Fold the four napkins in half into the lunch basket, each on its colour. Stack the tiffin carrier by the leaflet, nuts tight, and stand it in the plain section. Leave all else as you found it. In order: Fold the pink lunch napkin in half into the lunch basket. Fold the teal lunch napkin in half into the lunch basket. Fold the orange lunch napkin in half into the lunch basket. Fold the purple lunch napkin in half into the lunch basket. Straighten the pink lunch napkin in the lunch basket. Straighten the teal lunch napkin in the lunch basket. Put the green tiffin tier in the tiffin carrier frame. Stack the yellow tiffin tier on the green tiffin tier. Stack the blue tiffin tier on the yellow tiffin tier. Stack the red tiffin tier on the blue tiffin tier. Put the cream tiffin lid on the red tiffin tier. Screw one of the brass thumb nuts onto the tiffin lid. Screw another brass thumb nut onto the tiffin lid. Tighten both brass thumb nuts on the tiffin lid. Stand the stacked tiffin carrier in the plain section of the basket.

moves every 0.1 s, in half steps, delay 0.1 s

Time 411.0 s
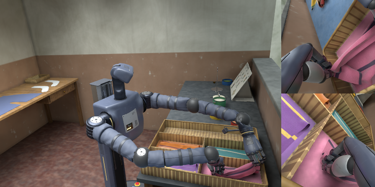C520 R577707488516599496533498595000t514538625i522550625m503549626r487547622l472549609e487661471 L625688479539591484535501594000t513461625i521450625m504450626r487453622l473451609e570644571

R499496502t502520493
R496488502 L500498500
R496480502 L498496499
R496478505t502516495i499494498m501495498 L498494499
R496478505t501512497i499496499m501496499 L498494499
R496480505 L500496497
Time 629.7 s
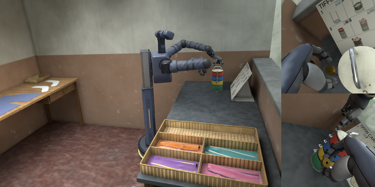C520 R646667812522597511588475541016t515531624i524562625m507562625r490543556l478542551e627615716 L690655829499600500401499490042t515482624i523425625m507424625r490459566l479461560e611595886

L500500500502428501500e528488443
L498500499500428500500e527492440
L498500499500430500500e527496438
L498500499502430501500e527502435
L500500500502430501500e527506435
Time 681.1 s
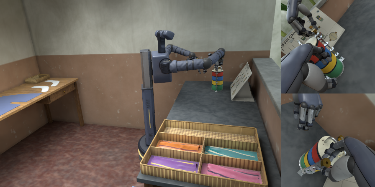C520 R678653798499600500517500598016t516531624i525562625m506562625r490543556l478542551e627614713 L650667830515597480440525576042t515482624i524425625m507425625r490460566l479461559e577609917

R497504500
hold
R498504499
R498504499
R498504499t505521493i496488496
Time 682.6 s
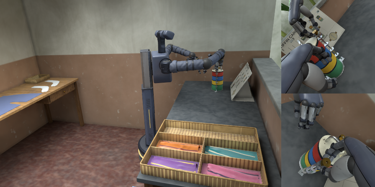C520 R678654798499600500517500598016t517531624i523563625m506562625r490543556l478542551e627615713 L650667830515597480440525576042t515482624i524425625m507425625r490460566l479461559e577609917

R498506499
Rt501519493m500492497
hold
hold
R498504499
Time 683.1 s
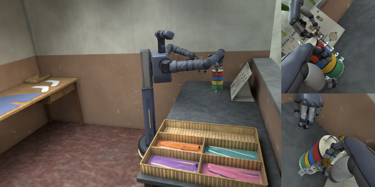C520 R678655798500600501518500598016t516531624i523563625m506562625r490543556l478542551e627615713 L650667830515597480440525576042t515482624i524425625m507425625r490460566l479461559e577609917

R498502499
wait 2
L515480514506512502500
L532460527509522504500
L542450531508526506500
L542454531506526505500
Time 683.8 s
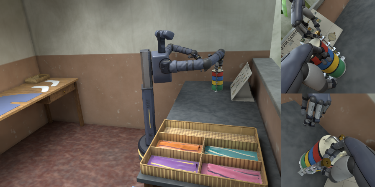C520 R678654798500600500518500598016t516531624i523563625m506562625r490543556l478542551e627615713 L654661834511598483447520583042t515482624i524425625m507425625r490460566l479461559e579608916

L542452531508528503500
Rt501519494 L541452529508528503500
L540464513508528503500e548480469
L541478499508528503500e556480462
L544484491509526502500
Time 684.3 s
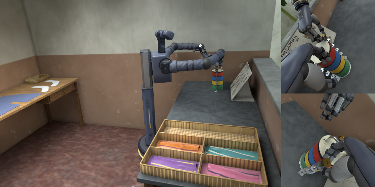C520 R678655798500600500517500598016t515531624i523563625m506562625r490543556l478542551e627615713 L665650841503599488470513594042t515482624i524425625m507425625r490460566l479461559e589605910

Rt501517494i499488496m500493497 L546486489507526500500
Rt501515495i499490496m500494498 L543486490507528500500
Rt501518494i498489496m500493497 L542486491507528500500
Rt502520494i497488496m500492497 L543484493507528500500
L544488491507528500500
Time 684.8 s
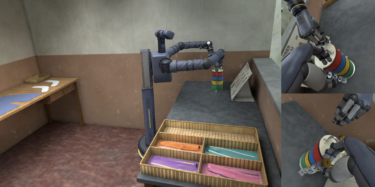C520 R678655798499600500517500598016t514531624i524562625m506563625r490543556l478542551e627615713 L677646839500600493495507600042t515482624i524425625m507425625r490460566l479461559e605603897

L548494476507528500500
Rt503520493 L549502465506528499500e562500401
Rt503516494i498489496m500493497 L546504462506526499500e555502397
Rt502514496i499490497m500494498 L541504469506524499500e549510389
Rt503517494i498488496m500492497 L531504476504518498500e539514399
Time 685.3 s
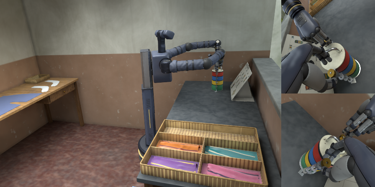C520 R678655798499600500517500598017t514531624i523563625m506563625r490543556l478542551e627615713 L689646832499600499521502598042t515482624i524425625m507425625r490460566l479461559e621603874

Rt503519494 L515502486501510498500e517508440
Ri498487496m500491497 L505498496e504502481
Le500498497
hold
hold
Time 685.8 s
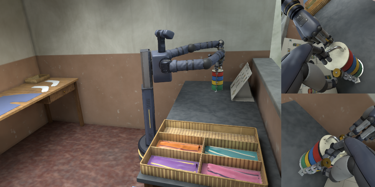C520 R678655798499600500517500598016t514531624i524562625m506562625r490543556l478542551e627615713 L692646829499600499527501596042t515482624i524425625m507425625r490460566l479461559e626605860

hold
hold
hold
L497498500
hold
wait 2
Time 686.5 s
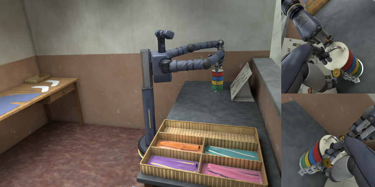C520 R678655798499600500517500598016t515531624i524562625m506562625r490543556l478542551e627615713 L692646829499600499527501596042t515482624i524425625m507425625r490460566l479461559e626605860

Rt503520493
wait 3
L500510500501498498500
L500522500
L500528500500498500500
L500528500500498500500
L500524500
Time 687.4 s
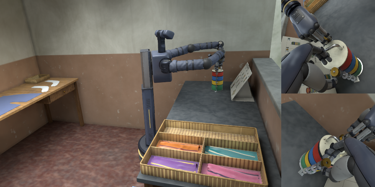C520 R678655798499600500517500598016t515531624i524562625m506562625r490543556l478542551e627615713 L692650829500600500526500596042t515482624i524425625m507425625r490460566l479461559e626606862

L499518502
L498516499
L498516499
L500510500
hold
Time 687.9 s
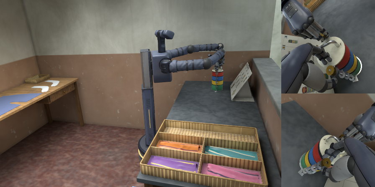C520 R678655798499600500517500598016t515531624i524562625m506562625r490543556l478542551e627615713 L692655829500600500526500597042t515482624i524425625m507425625r490460566l479461559e625609864

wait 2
Lt500496500i500503500m500503500
Lt500495500i500504500m500504500
Lt500495500
Rt504520493i497487495 Lt500496500i500504500m500504500
Lt500496500i500504500m500504500
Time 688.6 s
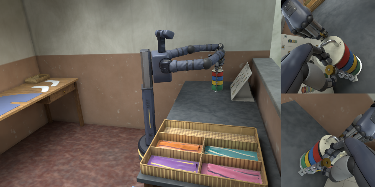C520 R678655798499600500517500598016t515531624i524562625m506562625r490543556l478542551e627615713 L692656829500600500526500597034t515477624i524429625m507428625r490460566l479461559e625609864

Lt500496500
Lt500496500i500504500m500504500
Lt500496500m500504501
Lt500496500i500504501m500504501
Lt500498500i500504500m500504500
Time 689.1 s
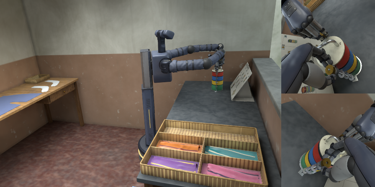C520 R678655798499600500517500598016t515531624i524562625m506562625r490543556l478542551e627615713 L692656829500600500526500597023t515472624i524434625m507434625r490460566l479461559e625609864

Lt500501500i500505500m500506500
Lt500494499i500503499m500503499
Lt501481494i499508497m499508496r500500498l500500498
Lt503468488i498513495m499512493r500500497
L500500500500496500500t504466485i497516494m499515493l501500497
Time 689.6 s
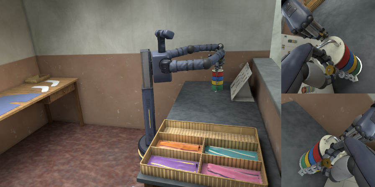C520 R678655798499600500517500598016t515531624i524562625m506562625r490543556l478542551e627615713 L692656829500600500526500597018t515471625i524437625m506438625r490460566l479461559e625609864

L500498497500482500500r500500497
L498498496500466500500i497516494r500500497l501499498
L498498496500456500500l500500498
L500498497500454500500r500500497l500500498e472480554
L500498497500456500500
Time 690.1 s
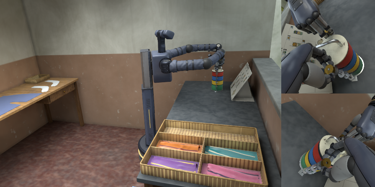C520 R678655798499600500517500598016t515531624i524562625m506562625r490543556l478542551e627615713 L692656830500600500504500600016t515469624i524438625m506438625r490460561l479460555e622608874

L500498497500456500500r500499497l500499498
R500500500 L500498497498456499500
L500498497500456497500
L500498497501456498500r499499498l500499498
L501500496500456500500e480466517
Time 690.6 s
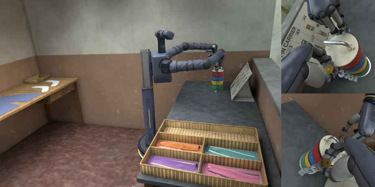C520 R678655798499600500517500598016t515531624i524562625m506562625r490543556l478542551e627616713 L692656830500600500464500593015t515468624i525438625m506438625r490459558l479459553e615603885

L502498497500456500500
L501498498500456500500
L501498498500456500500t505468486r500498499
L501500498501456498500
L501498498501454498500e492468494
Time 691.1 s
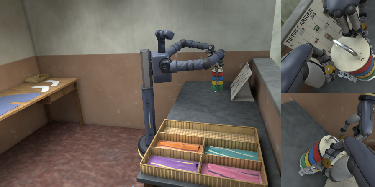C520 R678655798499600500517500598016t515531624i524562625m506562625r490543556l478542551e627615713 L692656829499600500429500571015t515468624i525438625m506438625r490458556l478458551e610594888

L501498498500454500500e495480496
L503500500500456500500e499488494
L503500500503456500500e502492491
L503500500503456500500e504498491
L503500500503458500500e508504493
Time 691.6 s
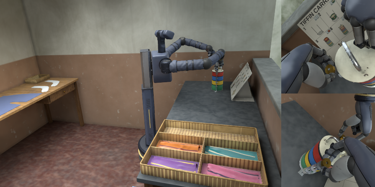C520 R678655798499600500517500598016t515531624i524562625m506562625r490543556l478542551e627615713 L692656829500600500407500536015t515468624i525438625m506438625r490457556l478458551e608588887

L503500500501472498500e506506495
hold
hold
L503500500502500501500
hold
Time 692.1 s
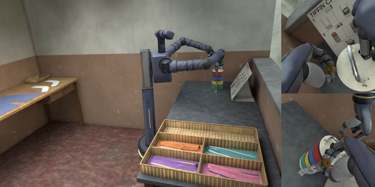C520 R678655798499600500517500598016t515531624i524562625m506562625r490543556l478542551e627615713 L692656829501600500401501517015t515468624i525438625m506438625r490457556l478458551e609589886

hold
Lt504475491i497513496m500511495
Lt501491498i499504499m500504499
Lt500501500i500499500m500499500
L502500501t500502500i500498500m500498500
Lt500502500i500497500m500496500
Lt500503500i500496500m500496500
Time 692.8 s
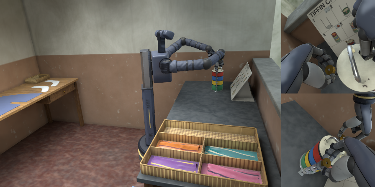C520 R678655798499600500517500598016t515531624i524562625m506562625r490543556l478542551e627615713 L692656829500600500401500517021t515472624i525436625m506436625r490457556l478458551e609589886

Lt500512500i500488500m500488500r500502504l500500503
Li499491500m500491500l500501503
Lt500507500i499493500r500502507l501502506
Lr500500504l500501504
L500500500500504500500r500500504l500500503
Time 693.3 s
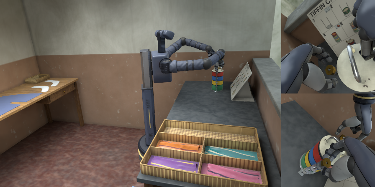C520 R678655798499600500517500598016t515531624i524562625m506562625r490543556l478542551e627615713 L692656829500600500401500517042t515483624i524425625m506425625r490459561l479460555e609589886

L500500500500526500500r500500502l500500502
L500500500500550500500r500500502
L500500500500562500500r500500502
L500498500500564500500l500500501
L500500500500564500500r500501501
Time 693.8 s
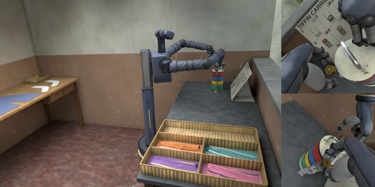C520 R678655798499600500517500598016t515531624i524562625m506562625r490543556l478542551e627615713 L692656829500600501414500551042t515482624i524425625m506425625r490459565l478460558e609595889

L500500500500564500500r500501501e514542498
L498502499500564500500l501501501e520536487
L498500499500564500500e525532476
L497500500500564500500e526530469
L500500500500564500500e530524457
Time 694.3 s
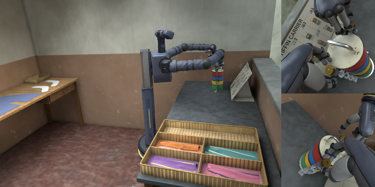C520 R678655798499600500517500598016t515531624i524562625m506562625r490543556l478542551e627615713 L692656829500600500457500590042t515482624i524425625m506425625r490460566l479461560e613606888

L500500500500564500500
L500500497500564500500
L498500499500564500500
L500500500502560501500
L500502500502536501500
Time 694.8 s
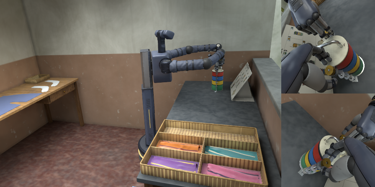C520 R678655798499600500517500598016t515531624i524562625m506562625r490543556l478542551e627615713 L692656829500600499515501599042t515482624i524425625m506425625r490460566l479461560e623612873

L500500497
L499498502501502498500
Rt502520493i497487495m501492496
hold
hold
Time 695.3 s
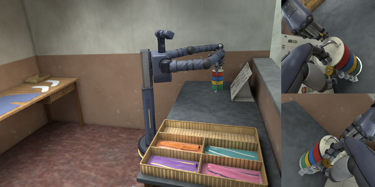C520 R678655798499600500517500598016t515531624i524562625m506562625r490543556l478542551e627615713 L692656829500600500526500597042t515482624i524425625m506425625r490460566l479461560e625612865

L502500501
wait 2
Rt502517495i498489497m500493498
hold
Ri498489496
Rt501513496i498491497m500495498 Lt500495500i500504500m501504500
Li500505500m501505500
Lt500495500
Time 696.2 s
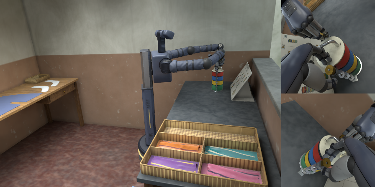C520 R678655798499600500517500598017t515531624i524562625m507562625r490543556l478542551e627615713 L692656829500600500525500597041t515481625i524425625m506426625r490460566l479461560e626612864

Lt500495500i500505500m500505500
Lt500495500i500505500m500505500
Lt500495500i500505500m500505500
Lt500495500i500505500m500505500
Lt500495500i500505500m500505500
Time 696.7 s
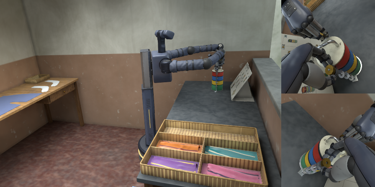C520 R678655798499600500517500598017t515531624i524562625m506563625r490543556l478542551e627615713 L692656829500600500525500597025t515474625i524434625m507434625r490460566l479461560e626612864

Lt500495500i500505500m500501500
Lt500500499i500503500
Lt501491497i499503499m499505498r500500499l500500499
Lt502483494i498507497m499510496r500500497l500500497
L500500500500496500500t502482495
L502500501500480500500m500508497r500500497l501500497
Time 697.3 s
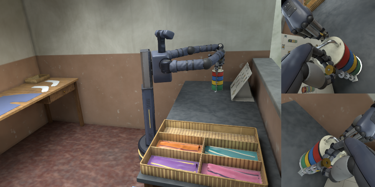C520 R678655798499600500517500598017t515531624i524562625m506563625r490543556l478542551e627615713 L692656829500600500525500597018t515470624i524438625m506437625r490460565l479461559e626612865

L500498500500462500500t501484496i499507498r500500497l501499497e477490560
L500498500500454500500
L500500500500452500500t501483494i499509497m500509496r500500497l500500498
L500500500500452500500t502481494i498510497m500510496r500500497l500500498
L500498500498452499500t501485495i499507498m500508497l500500498
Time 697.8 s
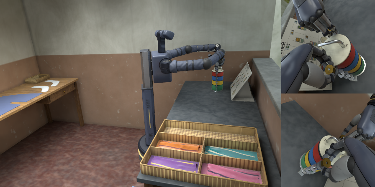C520 R678655798499600500518500598017t515531624i524562625m506563625r490543556l478542551e627615713 L692656829500600501494499600017t515469624i524438625m506437625r490460561l479460554e620610877

L500498500498452499500r500499497l500499498
L502500501500450500500e474478535
L502500501500450500500l500499499e477472528
L500500500500452500500e479472522
Rt501515496m500494498 L502500501500452500500t502483494i498509497m499509496r500499499l500499499e482472517
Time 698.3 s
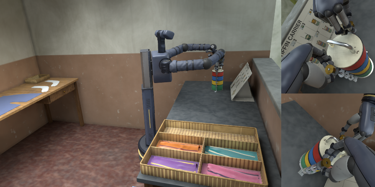C520 R678655798499600500518500598017t515531624i524562625m506563625r490543556l478542551e627615713 L692656829500600500450500587017t515469624i525438625m507437625r490459557l479460552e613606888

Rt502517495i498489496m500493497 L503500500500456500500t502485496i498508498m499508497e486470509
Rt501514496i498491497m500494498 L503500500501472498500t501484495r499499499
Lt501481494i498509497m500509497r499498499
Rt502516495i498490497m500493497 L502500501500498500500t501479493i498510496m500509496
Rt502513496i498491497m500494497 Lt502478492m500510496
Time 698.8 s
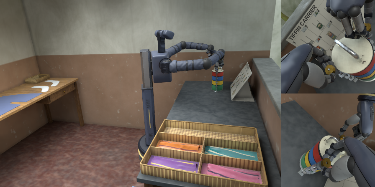C520 R678655798499600500518500598017t515531624i524562625m506563625r490543556l478542551e627615713 L692656829500600500427500568017t515470624i524438625m506438625r490458556l478458551e610600890

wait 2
Rm500494498 Lt501489497i499505499m500505498
Lt500501500i500501500m500501500
Lt500502500i500499500m500499500
Lt500503500i500498500m500497500
L500500500t500503500i500496500m500496500
Lt500507500i500492500m500491500r500501502l500501501
Lt500509500i499489500m500490500r501503503l500502505
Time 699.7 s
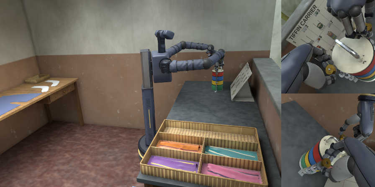C520 R678655798499600500517500598017t515530624i524562625m506562625r490543556l478542551e627615713 L693656829500600500427500568024t516474624i525434625m506434625r490457556l478458551e610600890

Li499492500r500501505l500501504
Lr500501503l501502504
Lr500499505l501501504
Lr500501505l501501504
Lr500501505
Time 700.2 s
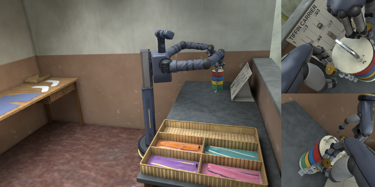C520 R678655798499600500517500598017t515530624i524562625m506562625r490543556l478542551e627615713 L693656829500600500427500568042t515482624i524425625m506425625r490459562l479461557e610600890

L500500500500512500500r500500502
L500500500500536500500r500500501
L500500500500552500500
L500500500500558500500
L498500499500558500500
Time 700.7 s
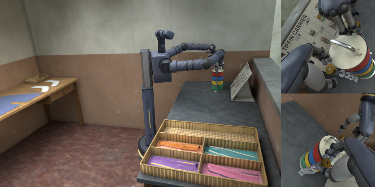C520 R678655798499600500517500598017t515530624i524562625m506562625r490543556l478542551e627615713 L693656830500600500448500585042t515482624i524425625m506425625r490460566l479461559e612605889

L500500497500558500500e531518458
L500500497500558500500e534512448
L498498499500558500500e536510439
L498500499502558501500e536512429
Rt502515496 L500500500502558501500e537508415
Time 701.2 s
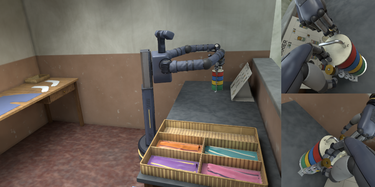C520 R678655798499600500517500598017t515530624i524562625m506562625r490543556l478542551e627616713 L692656829500600500500500600042t515482624i524425625m506425625r490460566l479461559e620610878

L500502500502546501500
L500502500500522500500
Rt502516495i498490496m500493497 L500500500
Rt502517495i498489496
Rt502518494m500492497
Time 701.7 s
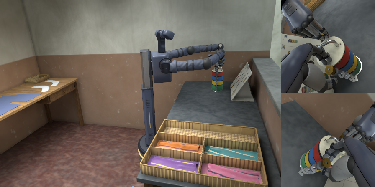C520 R678655798499600500517500598017t515531624i524562625m506562625r490543556l478542551e627615713 L692656829500600500526500597042t515482624i524425625m506425625r490460566l479461559e626612864

Rt502517494m500493497 Lt500495500i500505500m500505500
hold
Li500505500m500505500
Rt502516495 Lt499496500i500505500m500505500
Li500505500m500505500
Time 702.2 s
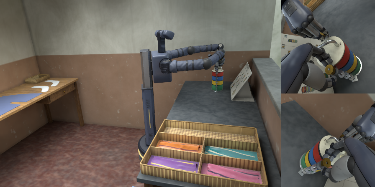C520 R678655798499600500517500598017t515531624i524562625m506562625r490543556l478542551e627615713 L692656829500600500525500597032t516477624i524430625m506430625r490460566l479461559e626612864

Lt500496500i500505500m500505500
Lt500496500i500505500m500505500
Lt500496500i500505500m500505500
Lt500496500i500505500m500503500
Lt500498500i500501500m500500499
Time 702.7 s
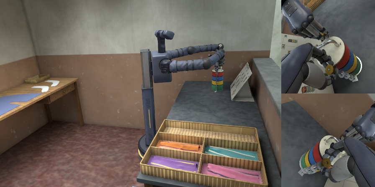C520 R678655798499600500517500598017t515531624i524562625m506562625r490543556l478542551e627615713 L692656829500600500525500597020t515472624i524438626m506437626r490460566l479461559e626612864

Lt501493498i499503499m500504498r500500499
Lt501486496i498507498m500508497r500500497l500499498
R498502499 Ll501500497
R498504499 Li499508497m499509497r500500497l501500497
Rt501512496i498492497m500495498 Lr500500497l501500498
Rt501514496i498491497m500494498 Ll500500498
Rt502516495i497490497m500493498 Lt501487496i499507498m500507497r500500497l500500498
Rt502517495m500492497
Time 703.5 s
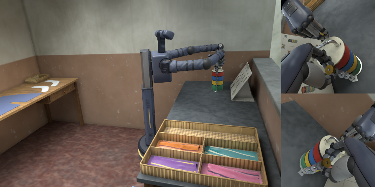C520 R678655798500600501517500598017t515531624i524562625m506563625r490543556l478542551e627615713 L692656829500600500525500597018t515471624i524439625m506438625r490460561l479461555e626612864

Ri498489497 Lr500499497l500499498
R501504498499508502500 Lm500508497l500499498
R500504500499522502500 Lt500487497r500499498
R500504500500532500500 Ll500499499
R501504498500536500500e494476481 Lr499499499l500499499
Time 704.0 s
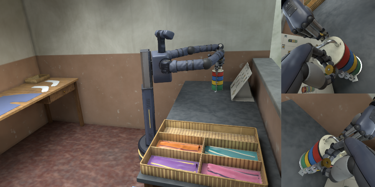C520 R678655798499600500525500597016t515531624i524562625m506562625r490543556l478542551e627615712 L692656829500600500525500597017t515471624i524439625m506438625r490459558l479460552e626612864

R501504498500536500500
R501504498498536499500
R501504498498538499500 Lr500499499l500499499
R501504498499538502500
R501504498499538502500
